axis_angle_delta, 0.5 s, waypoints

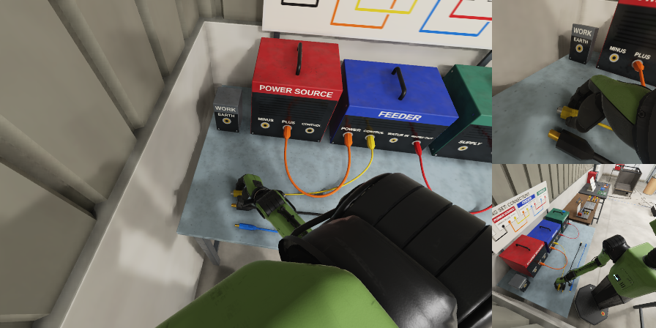R 426 -219 20, 28 32 -91, 83 -56 6, 18, tips 16 29 124, 24 62 125, 6 62 125, -10 41 59. Base. Head -33 58. Camera 108 -38 800, 44 -29 -85, -55 -84 0

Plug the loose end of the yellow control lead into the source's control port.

position: -1.3 -0.9 4.3; rotation: -0.42 -0.85 0.31 2.7; gripper: 0.3; thumb: 0.4 3.6 -1.6; index: -0.3 -1.9 -0.7; middle: -0.1 -1.7 -0.9; ring: 0.0 0.2 -0.3
base: 0.0 0.0 0.0
